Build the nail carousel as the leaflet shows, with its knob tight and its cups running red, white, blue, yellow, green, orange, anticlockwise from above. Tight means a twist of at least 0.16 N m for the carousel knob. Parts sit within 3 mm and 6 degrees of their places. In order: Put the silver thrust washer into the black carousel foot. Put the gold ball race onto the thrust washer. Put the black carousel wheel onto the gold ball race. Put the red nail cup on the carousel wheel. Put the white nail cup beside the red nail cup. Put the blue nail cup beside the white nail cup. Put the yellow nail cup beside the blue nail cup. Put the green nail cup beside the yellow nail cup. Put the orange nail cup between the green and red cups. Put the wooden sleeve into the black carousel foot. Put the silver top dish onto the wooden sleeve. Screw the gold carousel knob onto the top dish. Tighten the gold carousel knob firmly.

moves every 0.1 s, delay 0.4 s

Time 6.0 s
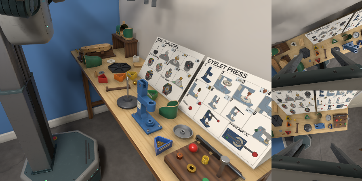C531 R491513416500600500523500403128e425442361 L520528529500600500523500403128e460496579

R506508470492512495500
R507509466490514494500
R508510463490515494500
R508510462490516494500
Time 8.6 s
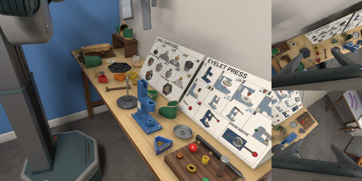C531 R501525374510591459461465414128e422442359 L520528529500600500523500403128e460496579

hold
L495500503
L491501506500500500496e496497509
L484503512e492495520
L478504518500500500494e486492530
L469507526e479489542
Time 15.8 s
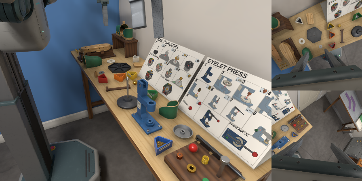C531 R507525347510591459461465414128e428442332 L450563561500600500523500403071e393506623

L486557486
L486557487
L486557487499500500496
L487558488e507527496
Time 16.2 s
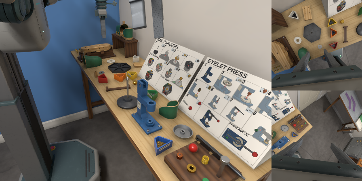C531 R507525347510591459461465414128e428443332 L445585557500600500523500403064e393516623

L489558490
L492557493
L494554496
L497547498
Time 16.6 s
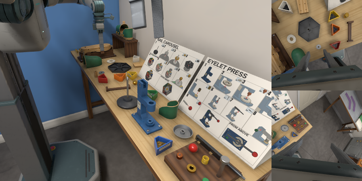C531 R507525347510591459461465414128e428443332 L441602553501600500523500403060e394524623

L498539499
L499527500
L499518500
L499509500
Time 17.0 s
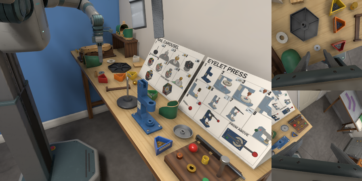C531 R507525347510591459461465414128e428443332 L438622550500600500523500403060e397533621

hold
hold
hold
L499502500
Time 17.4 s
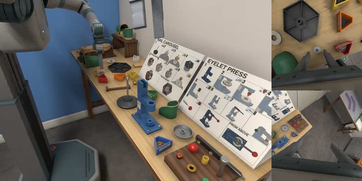C531 R507525347510591459461465414128e428443332 L438634550500600500523500403060e397539620

L499506500
L499513499
L498518499
L498520499e505508496
L498518500
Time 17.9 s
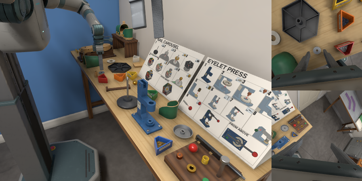C531 R507525347510591459461465414128e428443332 L438635550501600500523500403060e397540619

L499514500
L499511500
L499506499
hold
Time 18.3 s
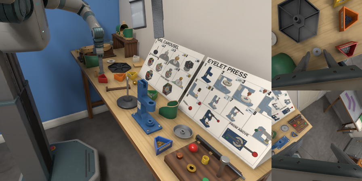C531 R507525347510591459461465414128e428443332 L437640550500600500523500403060e398543618

hold
L500499500500500500494
hold
L499500500500500500494
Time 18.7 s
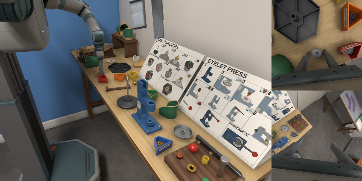C531 R507525347510591459461465414128e428442332 L437645550500600500523500403060e399544618

hold
L499499500500500499494
hold
L499500500500500500494
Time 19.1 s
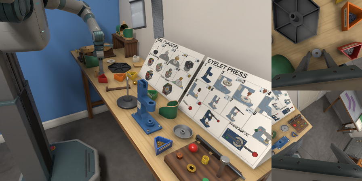C531 R507525347510591459461465414128e428442332 L437645550500600500523500403054e399544618

hold
L499500500500500500494
hold
hold
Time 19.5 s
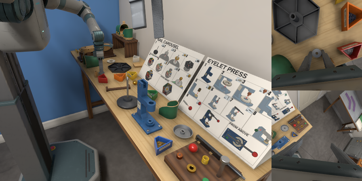C531 R507525347510591459461465414128e428442332 L437645550501600500523499403042e398544618

L499496500
L499490500
L499479500
L499469499
L500457498
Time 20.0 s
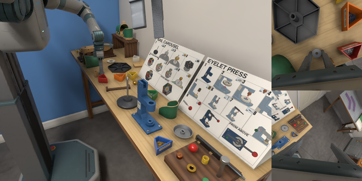C531 R507525347510591459461465414128e428442332 L437645550501600500523499403041e399544618

L502449495e505476504
L507447486
L514451474
L521460461
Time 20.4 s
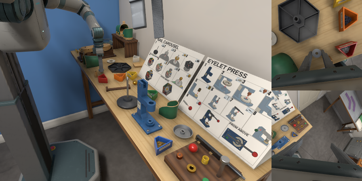C531 R507525347510591459461465414128e428442332 L437638550501600499523499403041e398542619

L526470452
L529478447
L529481445e567499461
L529482445500500500500
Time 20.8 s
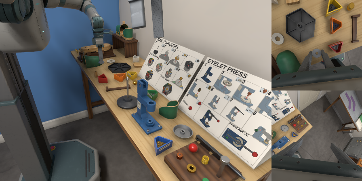C531 R506525347510591459461465415128e428443333 L441620544501600499523499403041e402535619

L529481446
L529482446
L529482446
L529482446
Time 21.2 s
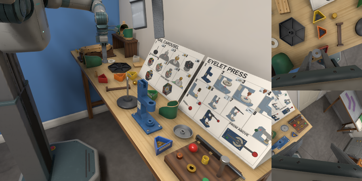C531 R507525347510591459461465415128e428443333 L450613526501600500523500403041e423535608

L529482446
L530482447e539490449
L530482447
L530482448
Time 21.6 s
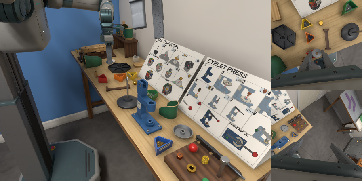C531 R507525347510591459461465414128e428442332 L461607508501600500523500403041e443534592

L529483447
L529484446
L528486446
L527491446
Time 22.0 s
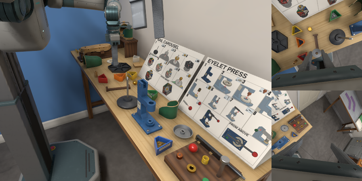C531 R507525347510591459461465414128e428442332 L472600487500600500523500403041e460530570

L525496448e517496446
L520501455
L515505464
L509510477
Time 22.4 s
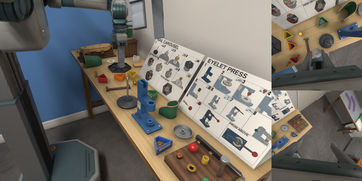C531 R507525347510591459461465414128e428442332 L481596470500600500523500403041e466528556

L504515487
L501516496
L499513499
L499508501
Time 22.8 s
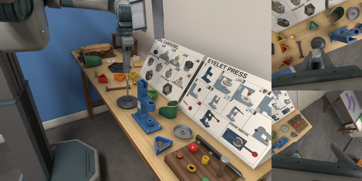C531 R507525347510591459461466414128e428442333 L489597454500600500523500403041e471528537

hold
hold
hold
hold
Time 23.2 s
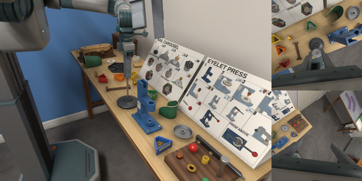C531 R507525347510591459461465414128e428442333 L489602453501600500523500403041e471531536

hold
hold
hold
L498498502
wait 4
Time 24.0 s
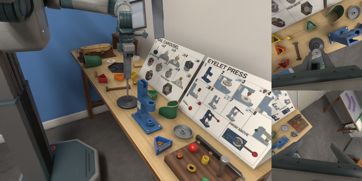C531 R507525347510591459461466414128e428442332 L489603453501600500523500403041e471531536

L499500501
L499502502
L498505502
L498507502
L498508501
L499508501
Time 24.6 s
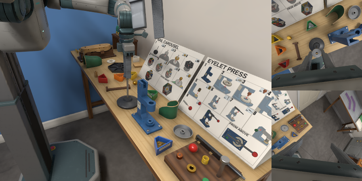C531 R507525347510591459461466414128e428442332 L489603453501600500523500403041e471532536

L499509501
L499509501
L498509501
L498508501
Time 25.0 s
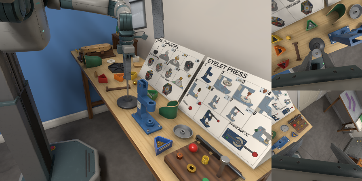C531 R507525347510591459461466414128e428442332 L489605454501600500523500403041e471533536

L498508501
L499507501
L499505501
hold
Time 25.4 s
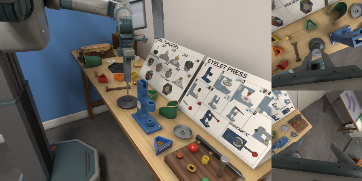C531 R507525347510591459461466414128e428442332 L489609454501600500523500403041e470535536

hold
hold
L498502501
L499507500
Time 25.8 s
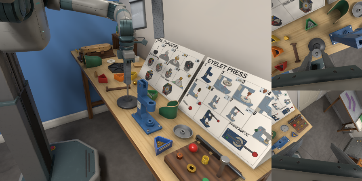C531 R507525347510591459461466414128e428442332 L489611454501600500523500403041e470537536

L499516500
L499523501
L498529501e497515496
L499531502
L499532501
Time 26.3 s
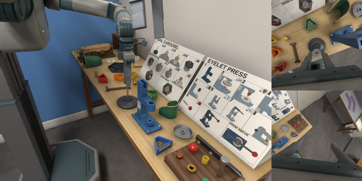C531 R507525347510591459461466414128e428442332 L489613454501600500523500403041e470538536

L499532501
L499527501
L498522501
L499516501
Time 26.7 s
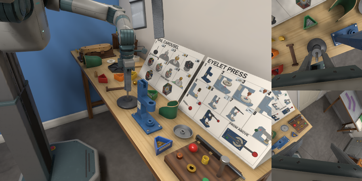C531 R507525347510591459461466414128e428442332 L489623454500600500523500403041e469542535

L498511501
L499508501
L499506501
hold
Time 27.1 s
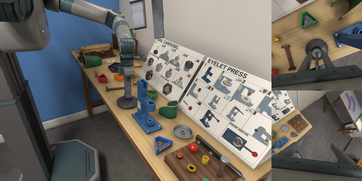C531 R507525347510591459461466414128e428442332 L489633454501600500523500403041e467549534

hold
hold
L499499501500500500517
hold
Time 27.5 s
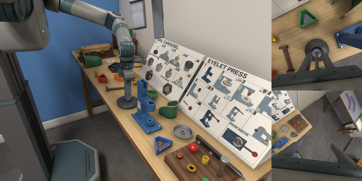C531 R507525347510591459461466414128e428442332 L489636454501600500523500403041e466551534

hold
hold
hold
hold
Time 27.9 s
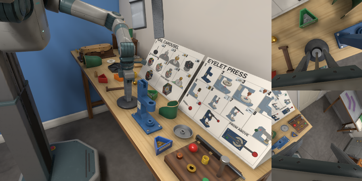C531 R507525347510591459461466414128e428442332 L489636454501600500523500403058e466551534

L499495500
L498490500
L498480500
L498471501e506482502
L499459500
L499450501
L499443500
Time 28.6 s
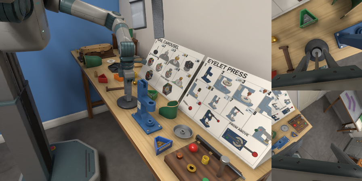C531 R507525347510591459461465414128e428442332 L489635454501600500523500403058e466551534

L498442500
L498448500e506469501
L498457501
L499469501
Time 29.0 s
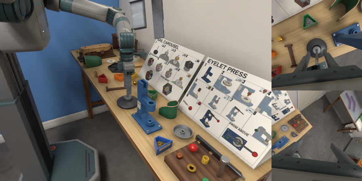C531 R507525347510591459461465414128e428442333 L489623454501600500523500403058e468543535

L498479501
hold
hold
L499498501
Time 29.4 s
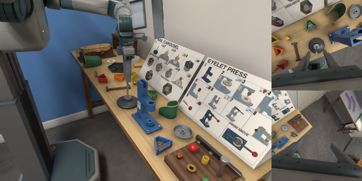C531 R507525347510591459461466414128e428442333 L489604453501600500523500403058e471531537

hold
hold
L497498505500499500500
L495496510
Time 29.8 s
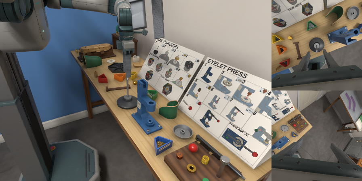C531 R507525347510591459461465414128e428442332 L489600453501600500523500403058e471530537

L492493520500497500500
L489490530500495500500
L486489543500492500500
L483488553500490500500e486493551
L479491560500488500500
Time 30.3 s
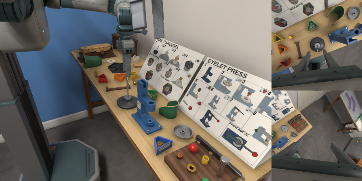C531 R507525347510591459461466414128e428442332 L488599455501600500523500403058e471530538

L477495564500487500500
L476499565500486501500
L476501566500486501500
L475501565500486501500e464499558
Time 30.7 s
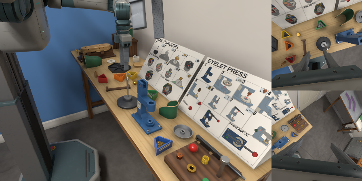C531 R507525347510591459461466414128e428442332 L484596470501600500533499405058e468528551

L475501565501486501500
L476501565501486500500
L476501565501486500500
L476501566500486500500
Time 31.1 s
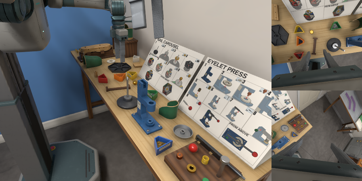C531 R507525347510591459461466414128e428442332 L476595495501600499549499413058e456528577

L475501566500486501500
L475502566500486501500e440495547
L476502566500486501500
L476501566501486500500
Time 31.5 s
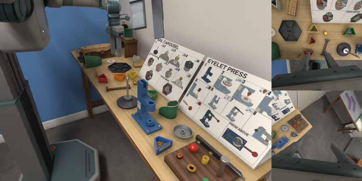C531 R507525347510591459461466414128e428442332 L469596514502600500561499421058e444527592

L476501566501486500500
L476501565501486500500
L476502565500486500500
L477502565500486500500
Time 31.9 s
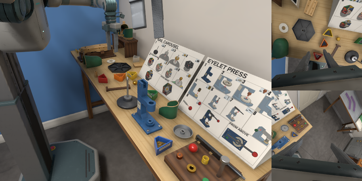C531 R507525347510591459461466414128e428442332 L462597536501600500574499432058e424526609

L477501565500486500500
L477501564501486500500e439489512
L476501564501486500500
L476501564501485500500
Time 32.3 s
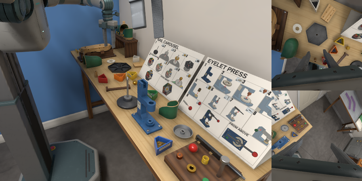C531 R507525347510591459461466414128e428442332 L454597559501600500584499446058e400525621

L476501564500485500500
L475502565500486500500
L476502565501486500500
L477501565501486500500
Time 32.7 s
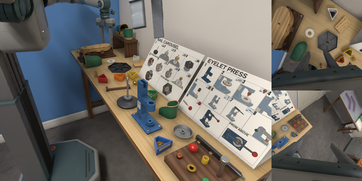C531 R506525347510591459461465414128e428443332 L447598581501600500592499460058e378521626

L477501565501486500500
L477501564501486500500
L476501564501486500500
L476501564501486500500
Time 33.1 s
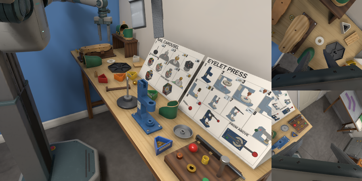C531 R506525347510591459461465414128e428443332 L438599606501600500598499479058e356519626

L477501564501486500500
L477500564501486500500
L477501564501486500500
L477506563501485500500
